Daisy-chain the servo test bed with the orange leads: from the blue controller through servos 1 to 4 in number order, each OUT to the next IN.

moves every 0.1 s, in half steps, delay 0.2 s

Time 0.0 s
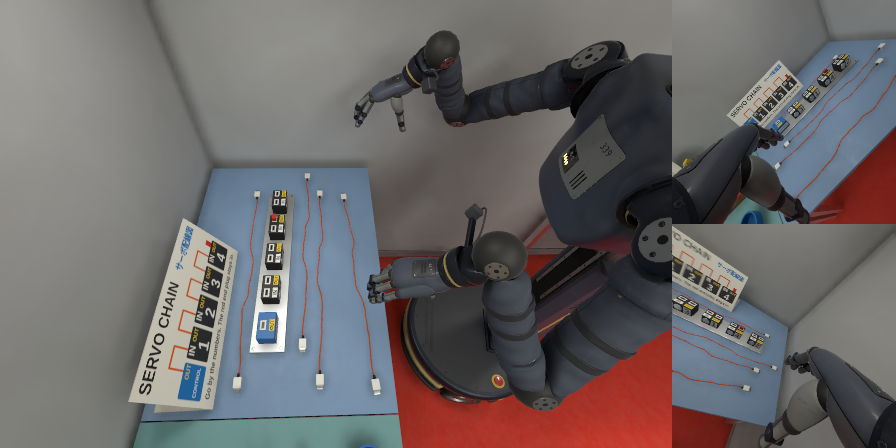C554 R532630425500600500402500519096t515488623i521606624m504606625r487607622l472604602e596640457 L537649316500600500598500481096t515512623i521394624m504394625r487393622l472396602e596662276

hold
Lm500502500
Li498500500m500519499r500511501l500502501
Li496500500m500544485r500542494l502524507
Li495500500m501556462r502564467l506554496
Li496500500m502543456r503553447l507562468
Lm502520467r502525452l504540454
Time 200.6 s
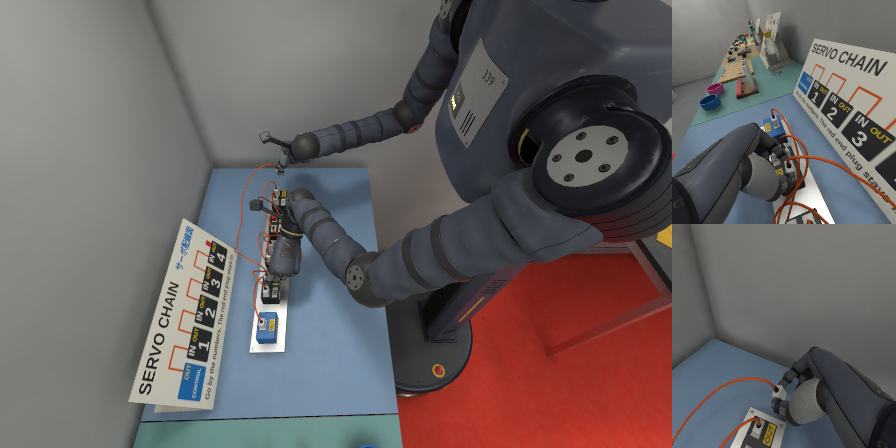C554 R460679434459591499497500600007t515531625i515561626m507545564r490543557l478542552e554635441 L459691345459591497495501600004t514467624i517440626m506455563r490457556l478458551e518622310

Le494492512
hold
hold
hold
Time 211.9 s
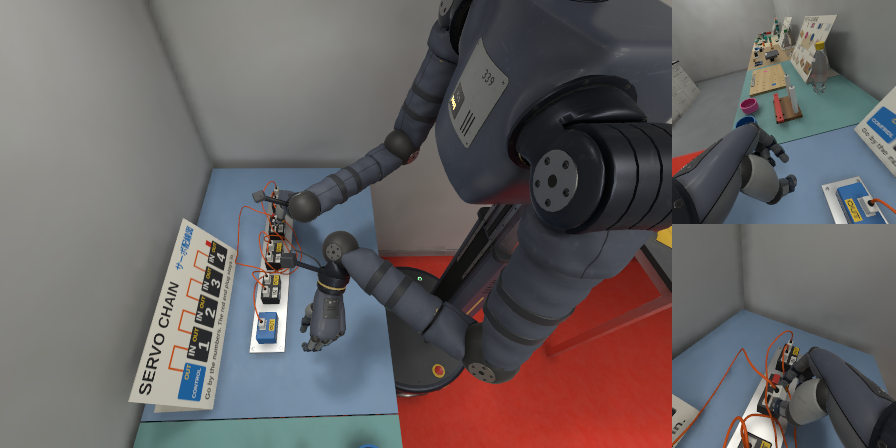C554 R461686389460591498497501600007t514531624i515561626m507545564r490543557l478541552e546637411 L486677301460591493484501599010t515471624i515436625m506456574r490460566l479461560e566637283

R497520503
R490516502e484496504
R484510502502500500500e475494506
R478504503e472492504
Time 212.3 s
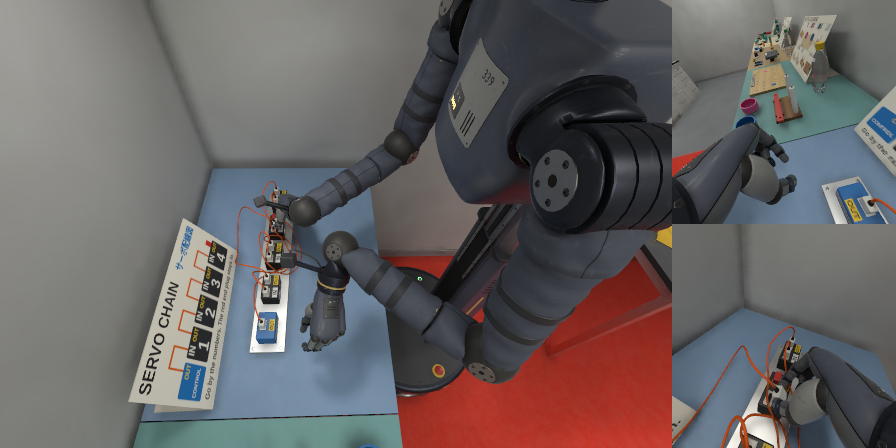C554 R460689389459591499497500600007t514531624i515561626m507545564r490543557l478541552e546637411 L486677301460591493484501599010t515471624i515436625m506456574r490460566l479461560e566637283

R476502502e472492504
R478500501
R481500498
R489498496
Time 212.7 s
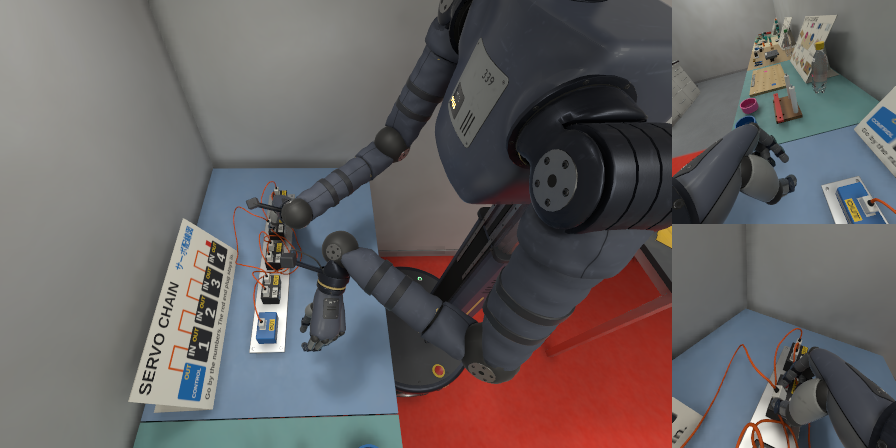C554 R455690390459591500497499600007t514531624i515561626m507545564r490543557l478541552e540635412 L486677301460591493484501599010t515471624i515436625m506456574r490460566l479461560e566637283

R501498494
hold
hold
Rt502508498
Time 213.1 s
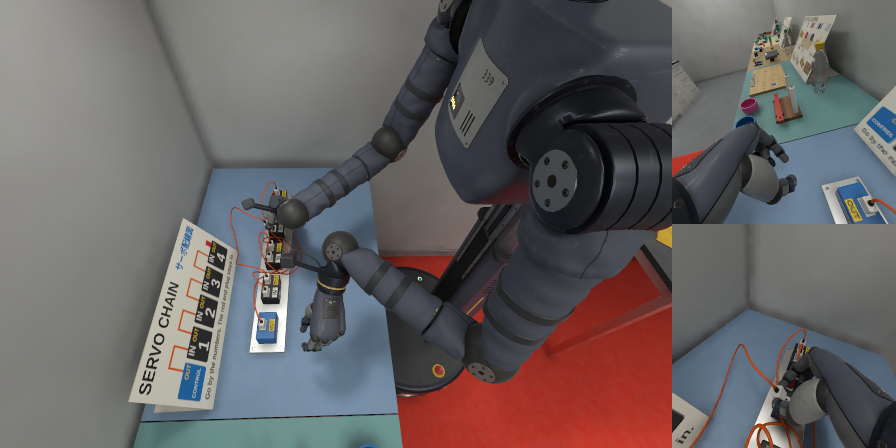C554 R454690389459591500497499600007t514531624i515561626m507545564r490543557l478541552e538634411 L486677301460591493484501599010t515471624i515436625m506456574r490460566l479461560e566637283

hold
hold
hold
hold
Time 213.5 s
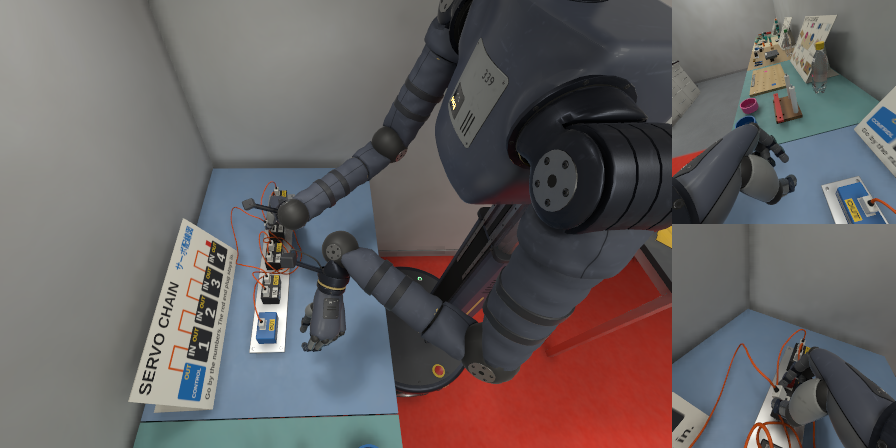C554 R454690389459591500497499600007t515531624i515561626m507545564r490543557l478541552e538635411 L486677301460591493484501599010t515471624i515436625m506456574r490460566l479461560e566637283

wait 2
R500504500
R500508500t501512496i502488496
R500508498t501515496i502485495
R500506500m500500499r500500499l500501500
R506504501t501514496i502485495l500501499
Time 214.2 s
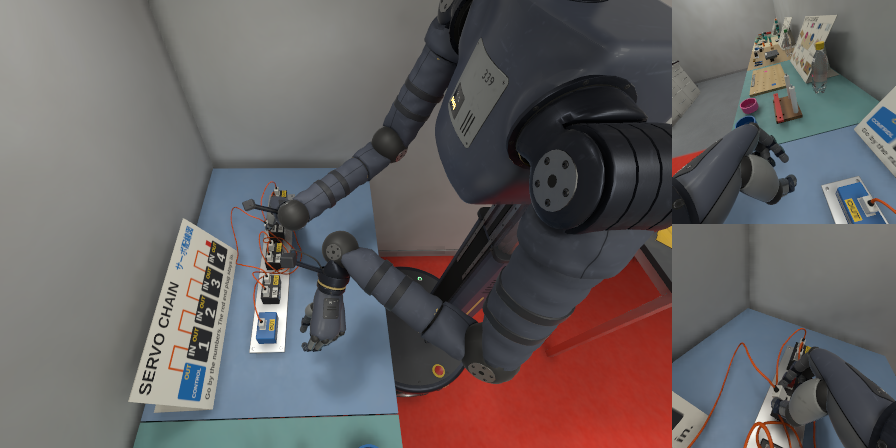C554 R454691389459591500497499600006t516532624i515560626m507545564r490543557l478541552e538634410 L486677301460591493484501599010t515471624i515436625m506456574r490460566l479461560e566637283

R512502499t502514495i503484494
R516502498t501517494i503481493
R518504500t502520492i504478491
R518504500t502523491i505475489
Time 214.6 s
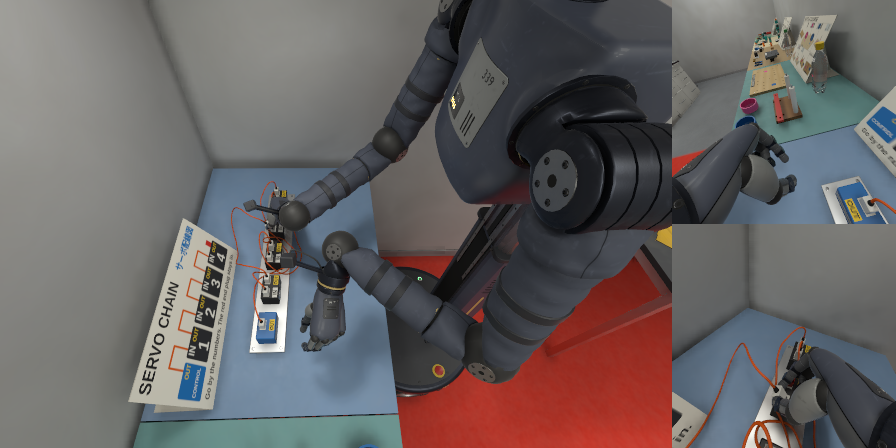C554 R455692389459591500497499600003t516534624i516559626m507545563r490543556l478542551e539635410 L486677301460591493484501599010t515471624i515436625m506456574r490460566l479461560e566637283

R514502499t501526489i505473487
R510502500t501527488i505472486
Ri506472486
hold
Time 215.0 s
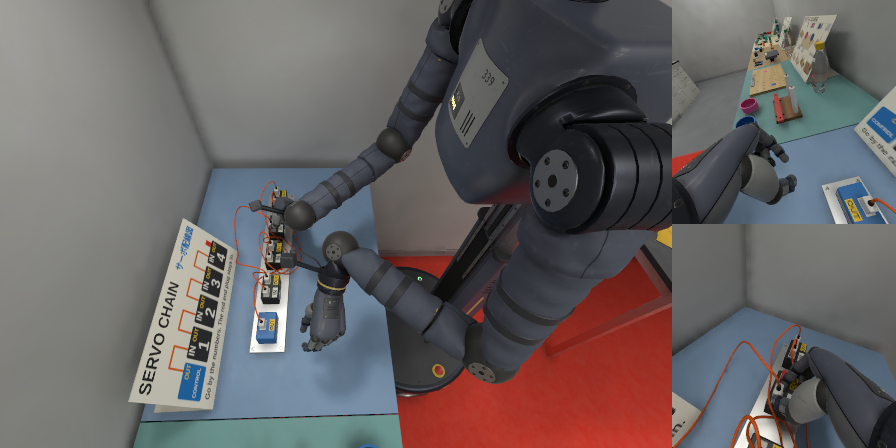C554 R458692389459591500497499600001t517535623i516557625m507545563r490543556l478542551e541636411 L486677301460591493484501599010t515471624i515436625m506456574r490460566l479461560e566637283

R500502502
hold
hold
hold
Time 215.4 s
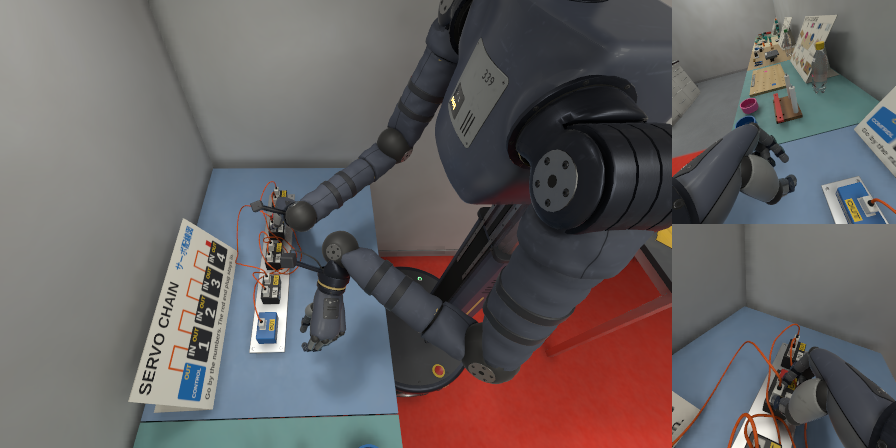C554 R458692389459591500497499600003t517534624i516558625m507545563r490543556l478542551e542636411 L486677301460591493484501599010t515471624i515436625m506456574r490460566l479461560e566637283

hold
hold
hold
hold
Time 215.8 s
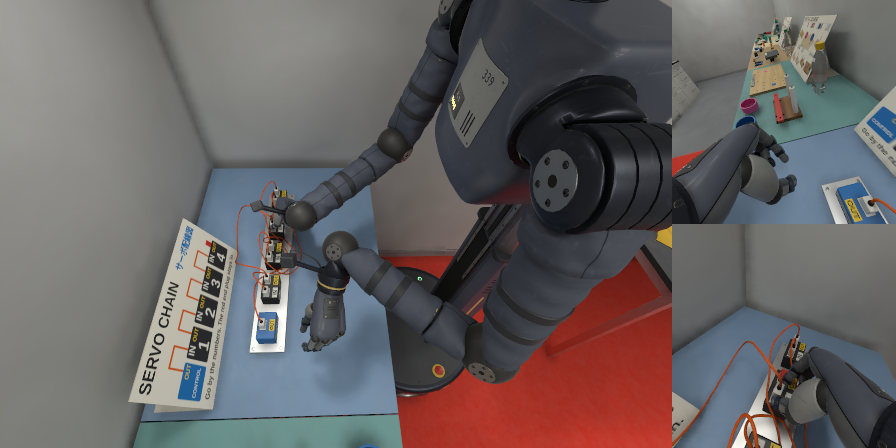C554 R458692389459591500497499600003t518534624i516558625m507545563r490543556l478542551e542636411 L486677301460591493484501599010t515471624i515436625m506456574r490460566l479461560e566637283

Rt499529487i506470485
hold
hold
hold
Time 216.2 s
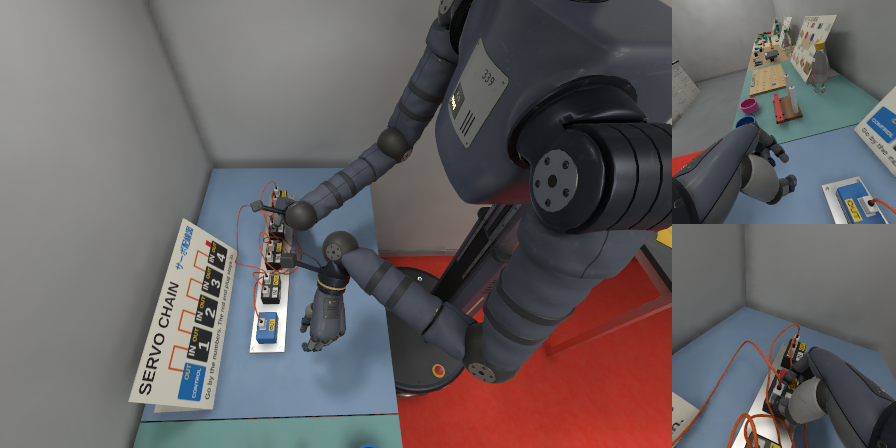C554 R458692389459591500497499600003t518534624i516559626m507545563r490543556l478542551e542636411 L486677301460591493484501599010t515471624i515436625m506456574r490460566l479461560e566637283

hold
hold
hold
hold
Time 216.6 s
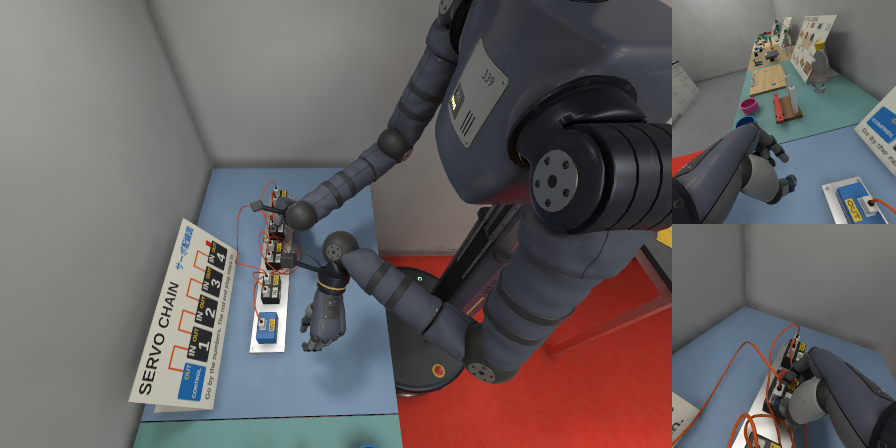C554 R458692389459591500497499600004t517533624i516559626m507545563r490543556l478542551e542636411 L486677301460591493484501599010t515471624i515436625m506456574r490460566l479461560e566637283

hold
Rt504524490i505475487
Rt505521492i504477490
Rt507524490i505474488
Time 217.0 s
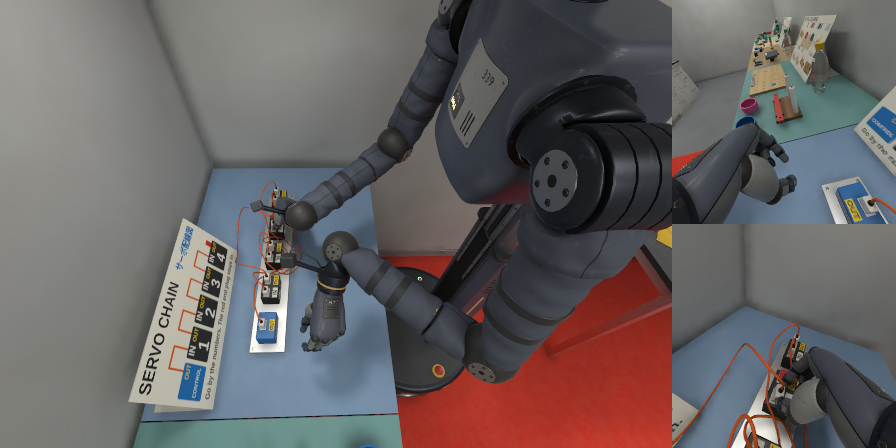C554 R458692389459591500497499600000t512536623i516557625m507545563r490543556l478542551e542636411 L486677301460591493484501599010t515471624i515436625m506456574r490460566l479461560e566637283

Rt506519493i503482492r500501499
Rt505514495i503485494m499500499
Rt504517494i503482493
Rt502513496i502487495
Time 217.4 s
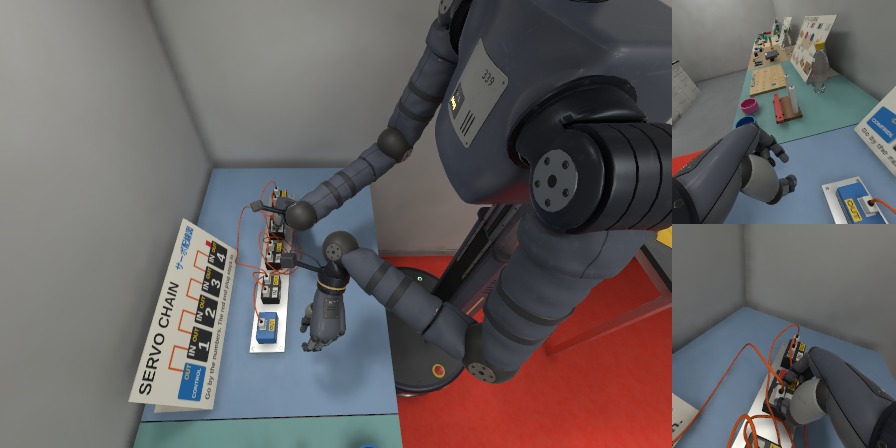C554 R458692389459591500497499600003t513534624i516558626m507545563r490543556l478542551e542636411 L486677301460591493484501599010t515471624i515436625m506456574r490460566l479461560e566637283

hold
Rt502514496i502486495
hold
Rm500500501
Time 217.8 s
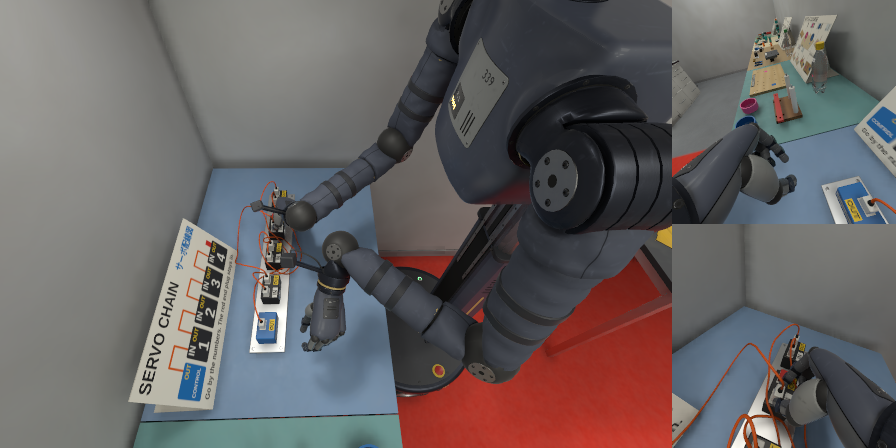C554 R458692389459591500497499600005t514532624i516559625m506545562r490544555l478542551e542636411 L486677301460591493484501599010t515471624i515436625m506456574r490460566l479461560e566637283

hold
Rt503515495
hold
hold
hold
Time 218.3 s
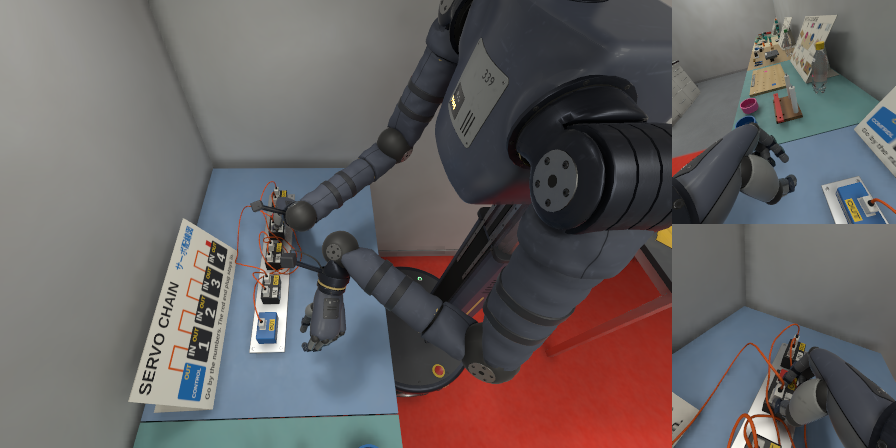C554 R458692389459591500497499600006t514531624i516559626m506545563r490544555l478542551e542636411 L486677301460591493484501599010t515471624i515436625m506456574r490460566l479461560e566637283

hold
R498502500500504500500
R498502500500506500500
R498504499500506500500t502517494i503484494e487496497
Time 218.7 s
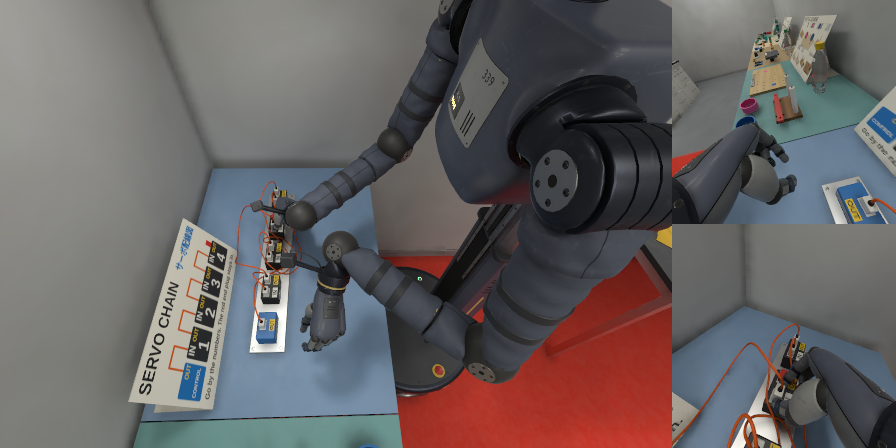C554 R458692389459591500498499600006t515531624i516560626m506545563r490544555l478542551e541636411 L486677301460591493484501599010t515471624i515436625m506456574r490460566l479461560e566637283

R496504499500506500500e484494502
Rt503520494i504481493 L500500500
Rt503522493i504477491
Rt504525491i504474489
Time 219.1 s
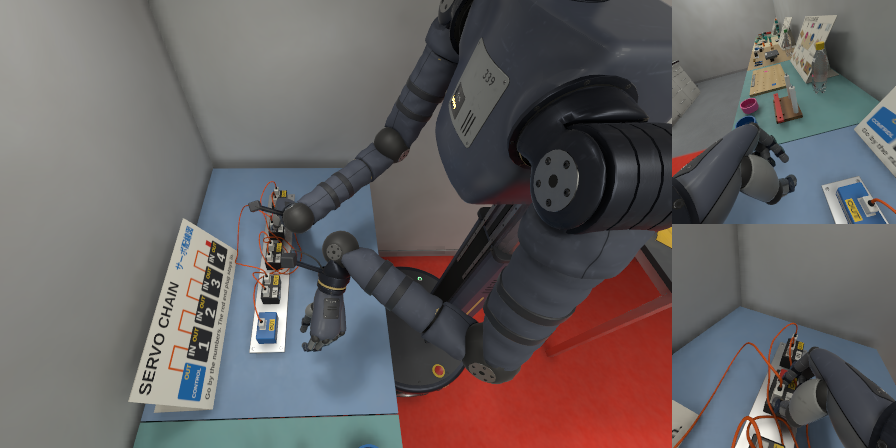C554 R458692389459591502502499600006t515532624i516560626m506545563r490544555l478542551e539635411 L486677301460591493484501599010t515471624i515436625m506456574r490460566l479461560e566637283

Rt504528489i501471486
Rt506530487i499469484
Rt508530487i505469485
Rt508531487i505470485
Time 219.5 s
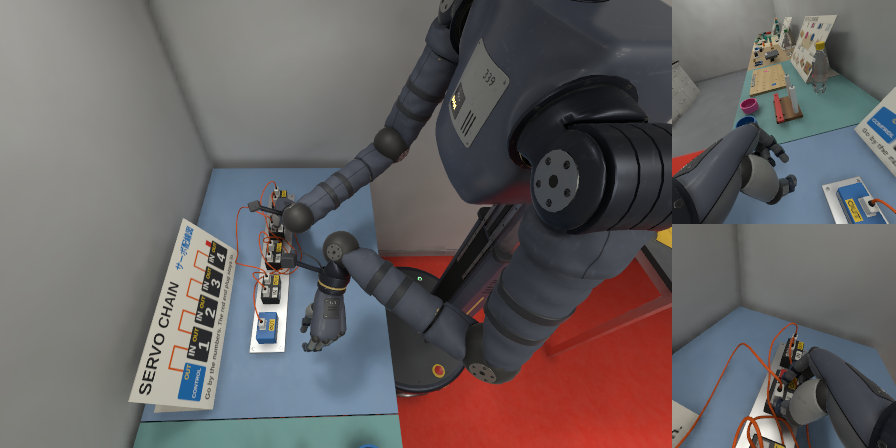C554 R458692389459591502502499600005t513532624i517559626m506545563r490544555l478542551e539635411 L486677301460591493484501599010t515471624i515436625m506456574r490460566l479461560e566637283

hold
hold
hold
hold
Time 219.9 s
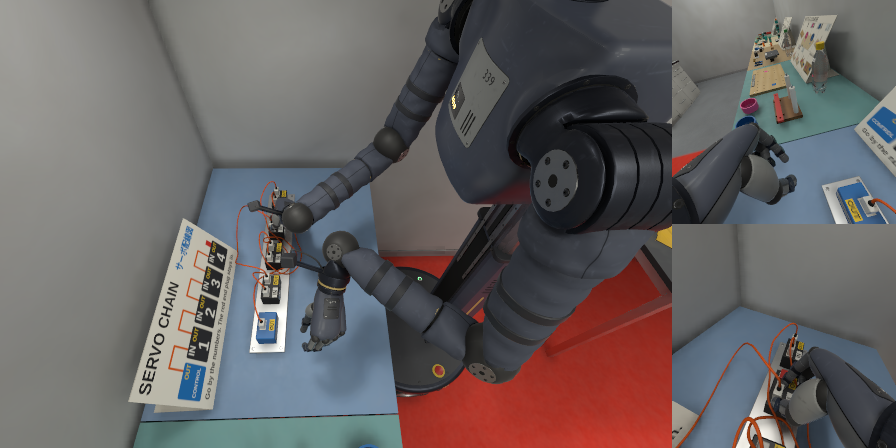C554 R458692389459591502502499600005t516532624i516559626m506545563r490544555l478542551e539635411 L486677301460591493484501599010t515471624i515436625m506456574r490460566l479461560e566637283

hold
R500504500
R500508502
R500512502
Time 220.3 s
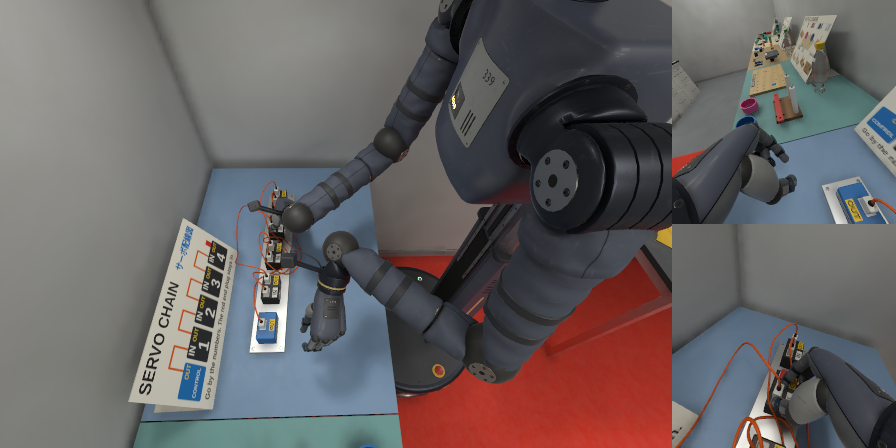C554 R458692389459591502502499600005t516532624i516559626m506545563r490544555l478542551e539635411 L486677301460591493484501599010t515471624i515436625m506456574r490460566l479461560e566637283

R500514500
R500518500
R500520500
R500520500t502530487i506469485
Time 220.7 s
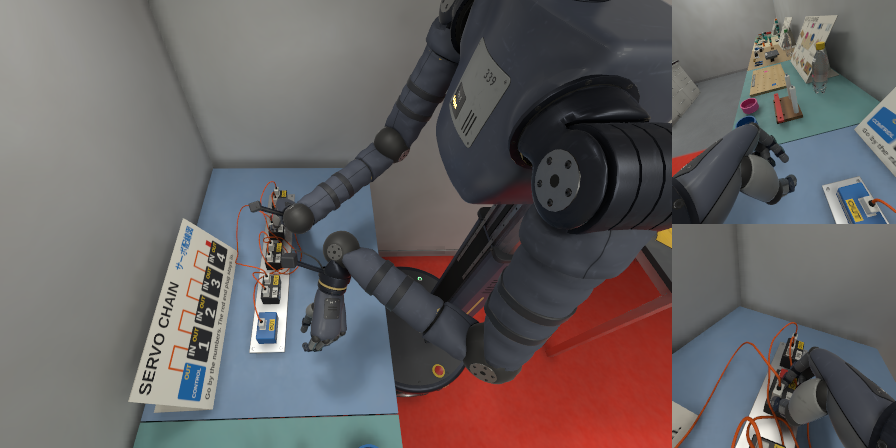C554 R458693389458591502502499600005t517532624i516559626m506545563r490544555l478542551e539635411 L487677301460591493484501599010t515471624i515436625m506456574r490460566l479461560e566637283

hold
hold
hold
hold
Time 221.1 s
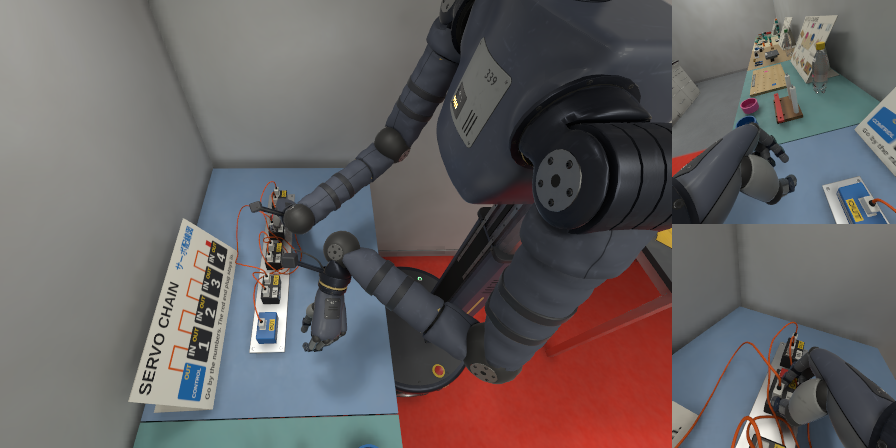C554 R458693389458591502502499600005t516533624i516560626m506545563r490544555l478542551e539635410 L487677301460591493484501599010t515471624i515436625m506456574r490460566l479461560e566637283

hold
hold
hold
R498516500
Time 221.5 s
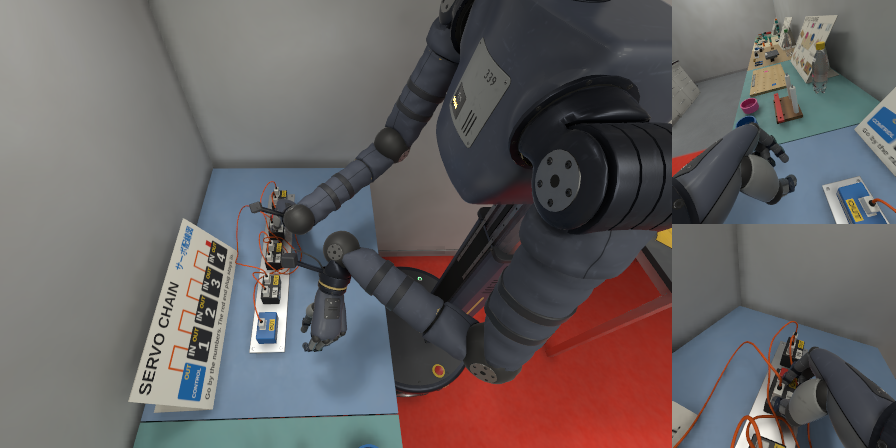C554 R458693389458591502502499600005t516533624i516560626m506545563r490544555l478542551e539635410 L487677301460591493484501599010t515471624i515436625m506456574r490460566l479461560e566637283

R498520500
R500524500e488496503
R498522500e485494508
R499524502e489496505
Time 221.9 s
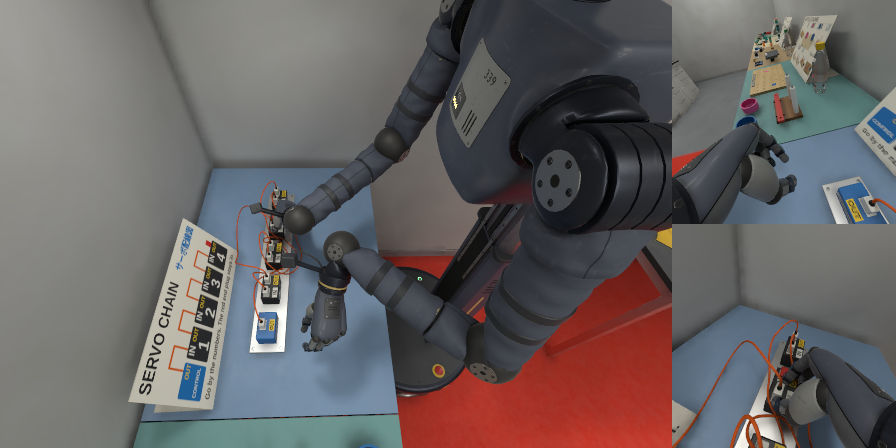C554 R458694389458591502502499600005t516533624i516560626m506545563r490544555l478542551e538635411 L487677301460591493484501599010t515471624i515436625m506456574r490460566l479461560e566636283

R499528502e492498500
R499530502
R499526502
R499520502
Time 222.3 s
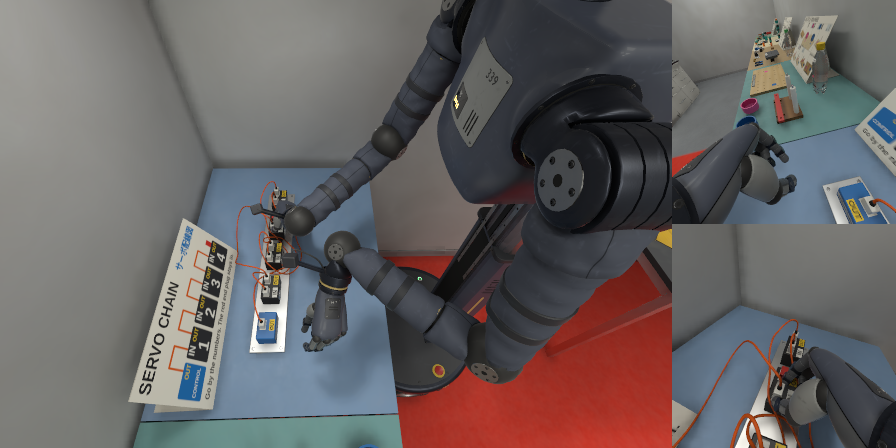C554 R458695389457590502502499600005t516533624i516560626m506545563r490544555l478542551e537634412 L487677301460591493484500599010t515471624i515436625m506456574r490460566l479461560e566636283

R499516502
R499510502
hold
R500510500
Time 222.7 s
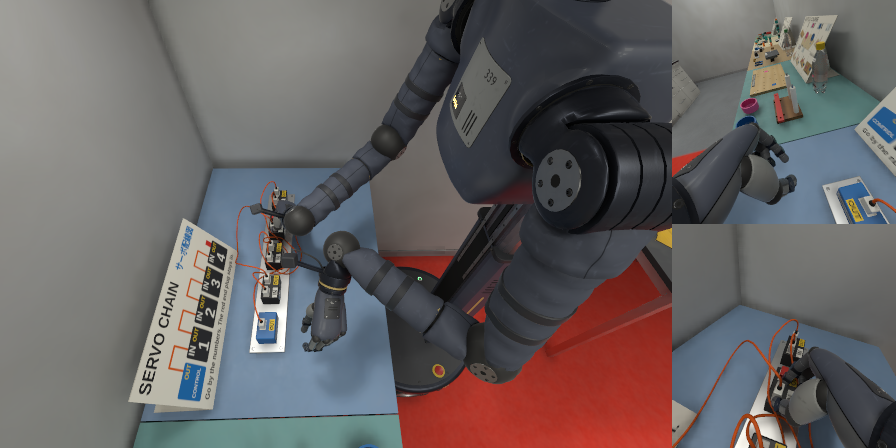C554 R458695389458591502502499600005t516533624i516560626m506545563r490544555l478542551e537634412 L487677301460591493484501599010t515471624i515436625m506456574r490460566l479461560e566637283

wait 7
R498506500
R498502500
hold
hold
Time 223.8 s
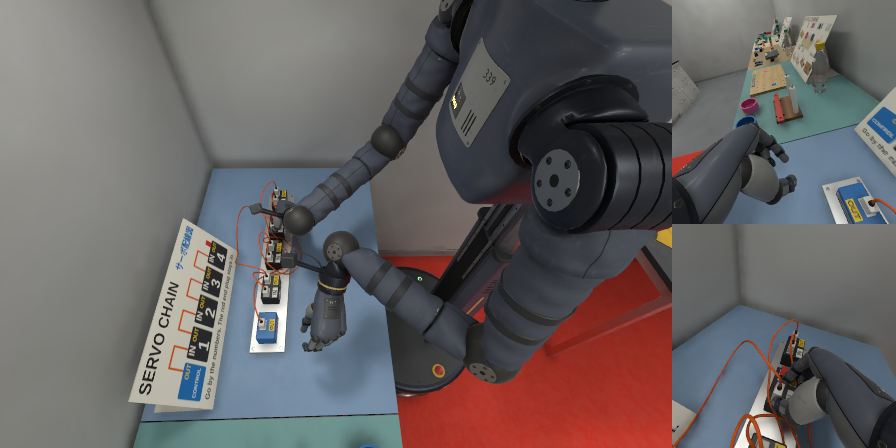C554 R458694389459591502502499600005t516532624i516560626m506545563r490544555l478542551e537634412 L486677301460591493484501599010t515471624i515436625m506456574r490460566l479461560e566637283

hold
R500500500
hold
hold
hold
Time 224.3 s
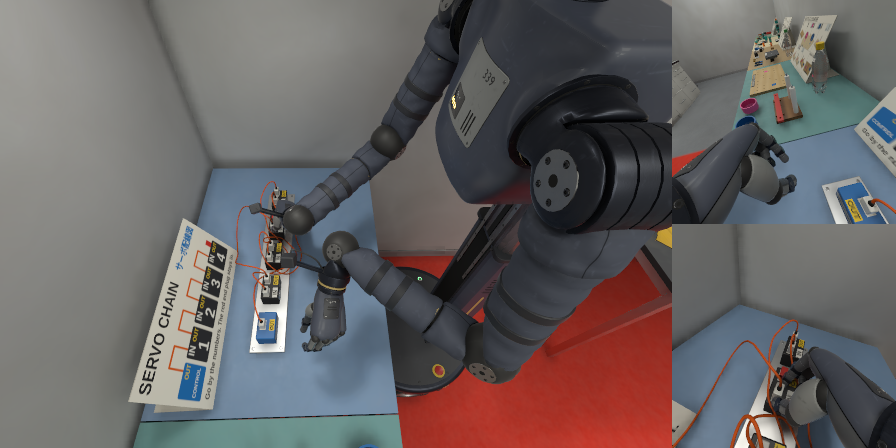C554 R458694389459591502502499600005t515532624i516560626m506545563r490544555l478542551e537634412 L486677301460591493484501599010t515471624i515436625m506456574r490460566l479461560e566636283

Rt502519493i503480492 Lt500507500i499493500
R500502500t500503499i500496499 Lt500516500i499484500
Rt500499500i500501500 Lt500523500i499477500
R500502500t500498500i500503500 Lt500524500i500476500
Rt500497500i500503500
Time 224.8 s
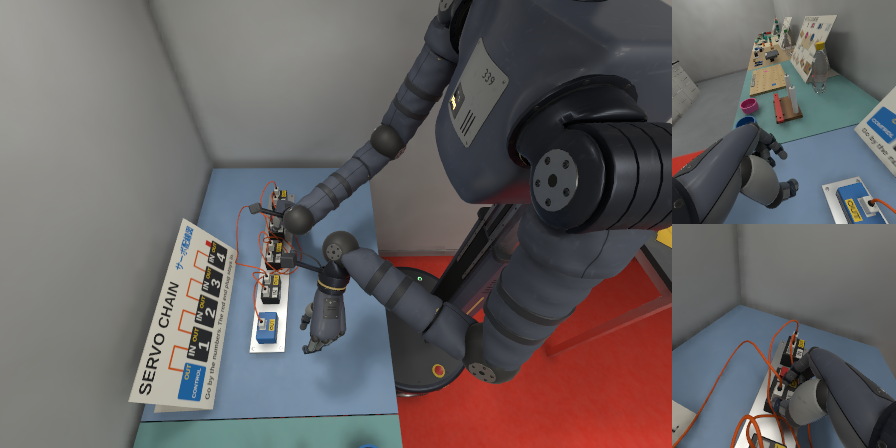C554 R458694389459591502502499600008t515531624i515561626m506545563r490544555l478542551e537634412 L486677301460591493484501599030t515484624i514422626m506456574r490460566l479461560e566636283

hold
Rt500498500i500502500
Rt501500500i500503500
hold
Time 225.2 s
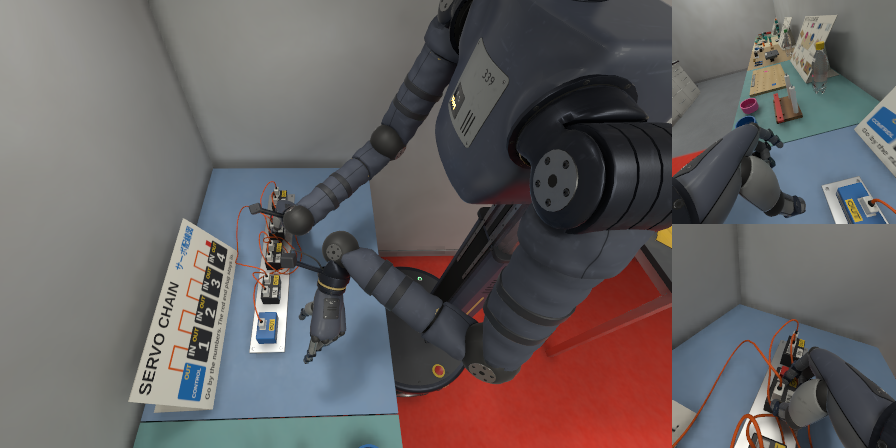C554 R458694389459591502502499600011t516528624i516563626m506545563r490544555l478542551e537634412 L486677301460591493484501599055t515501624i515406625m506456574r490460566l479461560e566636283

Rt500501500
R499498502
R499496502i499503500
R500496502i499503500
R502494501i499503500
R506488501i499503501
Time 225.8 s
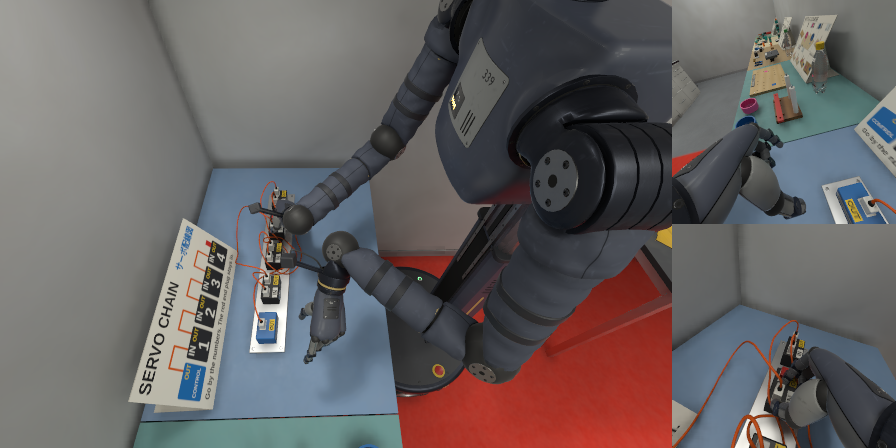C554 R458694389459591502502499600011t515529624i516564625m506545563r490544555l478542551e537634412 L486677301460591493484501599055t515501624i515406625m506456574r490460566l479461560e566636283

R510482500
R515474501m500500502r500499502l500499501
R519464502i501498499m500501504r500496504l501497503
R519452502m500500505r500499505l500499504
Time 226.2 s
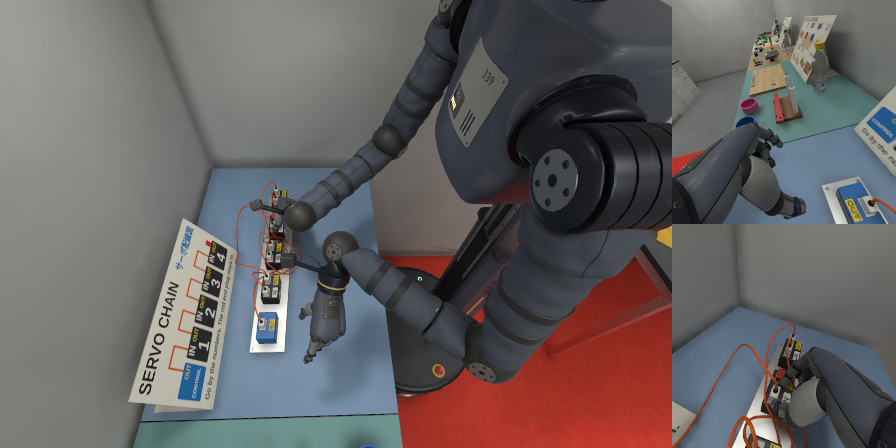C554 R459691389459591502502499600013t515529624i515567626m506545563r490544555l478542551e538635413 L486677301460591493484501599055t515501624i515406625m506456574r490460566l479461560e566636283

R516438500i500497499m500499508r500497505l500499503
R514444499t500501500r500500506l500499506e501500512
R506470499m500500503
R500492500m500500502r500501503
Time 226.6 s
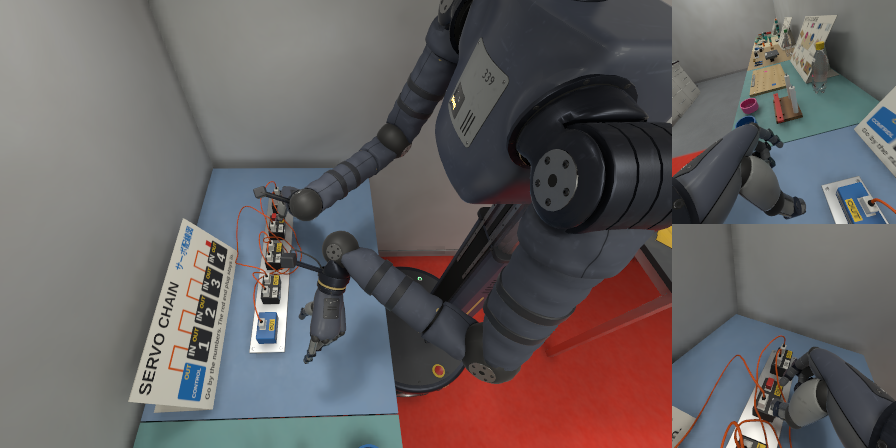C554 R464678389459591502502499600011t515529624i515565625m506544571r490540562l478540555e541636417 L486677301460591493484501599055t515501624i515406625m506456574r490460566l479461560e566636283

Rm500500502r500500502
Rm500500502
Rm500500502
hold
hold
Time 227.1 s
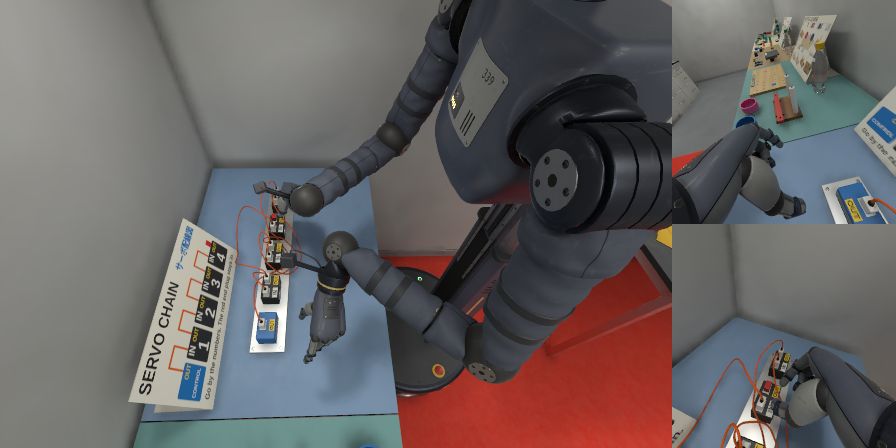C554 R464677389459591502502499600010t516530624i515564625m506544574r490540566l478539559e541636417 L486677301460591493484501599055t515501624i515406625m506456574r490460566l479461560e566636283

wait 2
R510490500t500493500i500507500 L510490500t500506500i500494500e514504509
R523478501t500485500i500515500 L521478501t500511499i500489498e533504517
R533470502t500477500i500523500 L531468501e541504519
R537464502t500474500i500526500 L539464501t501506499e546502520
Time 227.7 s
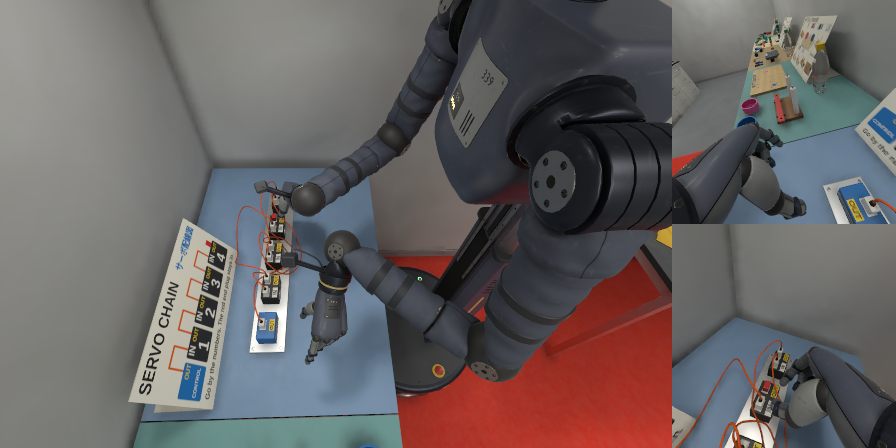C554 R465675389459591502502499600014t515527624i515567625m506544575r490540566l478539559e542636418 L488675301460592493484501599060t514504624i515402626m506456574r490460566l479461560e567637284

R539462501t500474500i500523500 L541462501e546500520
R537460500t500480499i500516499e539508489 L539462501e544498521
R537462500t500488498i500511498e560512466 L537462502e535496510
R537464502e561510461 L537462500
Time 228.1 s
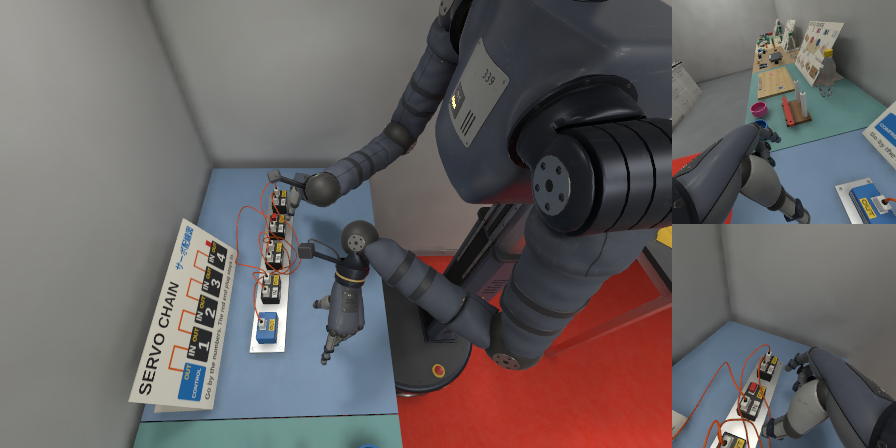C554 R475666389459591502502499600065t515493624i515601625m506544575r490540566l478539559e549638419 L497666301460592493484500599072t515512623i515395623m506456574r490460566l479461560e579637289

R531472501e545506471 L531472499e523496503
R518482500e527502482 L518482500e519498512
R506492501 L507492503
L500498502
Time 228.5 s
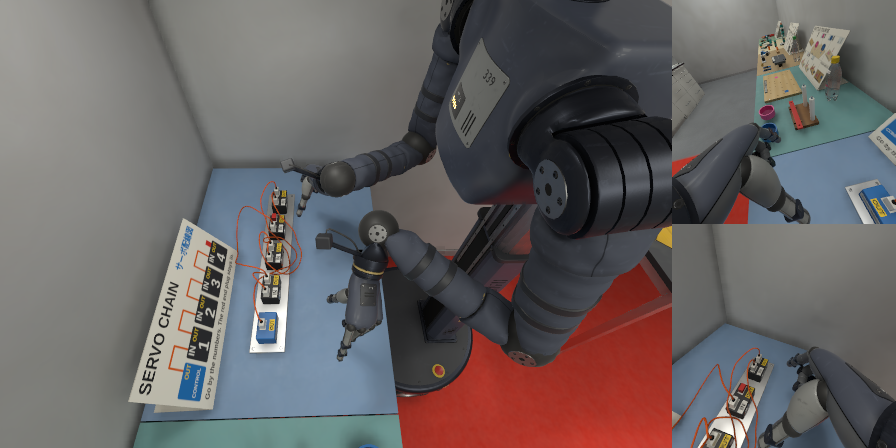C554 R481659389459591502502499600072t515488623i515606624m506544575r490540566l478539559e559639413 L504660301460591493484500599072t515512623i515395623m506456574r490460566l479461560e585636290

R500500500
hold
hold
hold
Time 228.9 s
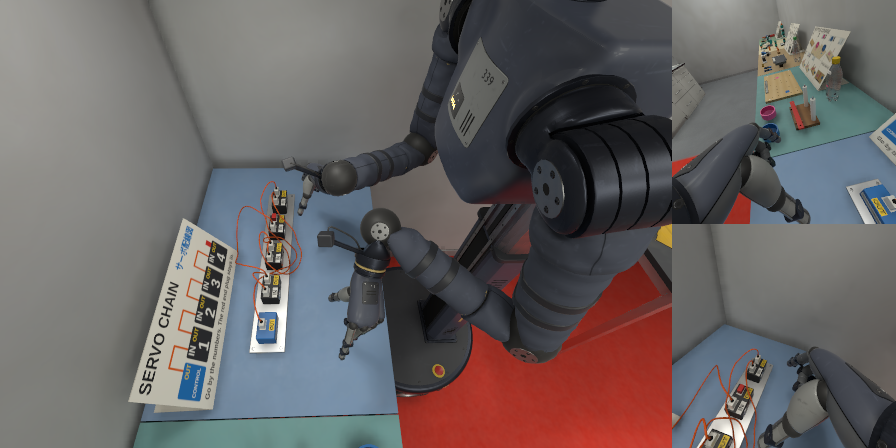C554 R481659389459591502502499600072t515488623i515606624m506544575r490540566l478539559e559639413 L504659301460591493484501599072t515512623i515395623m506456574r490460566l479461560e585636290

hold
hold
hold
R500500500
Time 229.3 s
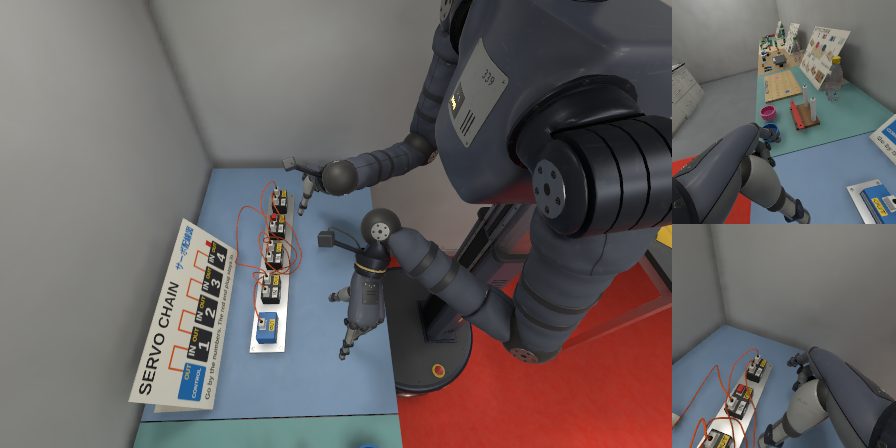C554 R481659390459591502502499600072t515488623i515606624m506544575r490540566l478539559e559639413 L504659302460591493484501599072t515512623i515395623m506456574r490460566l479461560e585636290

hold
hold
hold
hold
